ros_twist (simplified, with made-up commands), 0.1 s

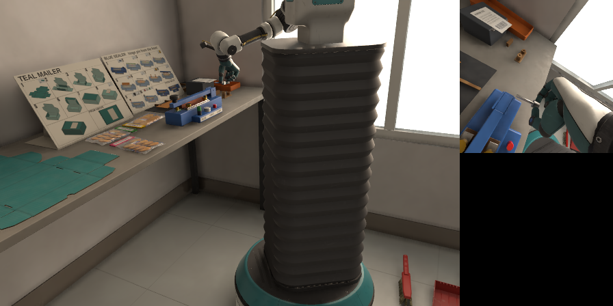R 237 -515 892, 20 7 -98, -61 -77 -18, 3, tips 18 34 106, 18 58 107, 6 45 62, -10 42 56, -22 42 50. Base. Camera 397 1229 1277, -9 -92 -38, -99 12 -5

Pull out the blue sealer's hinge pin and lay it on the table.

twist: {linear: {x: -0.022, y: -0.153, z: 0.002}, angular: {x: -0.05, y: 0.19, z: -0.01}}
gripper: {position: 0.000}
thumb: {thumb_x: 0.000, thumb_y: 0.000, thumb_z: 0.000}
index: {index_x: 0.000, index_y: 0.000, index_z: 0.000}
middle: {middle_x: 0.000, middle_y: 0.000, middle_z: 0.000}
ring: {ring_x: 0.000, ring_y: 0.000, ring_z: 0.000}
little: {little_x: 0.000, little_y: 0.000, little_z: 0.000}
cmd_vel: {linear: {x: 0.000, y: 0.000}, angular: {z: 0.00}}
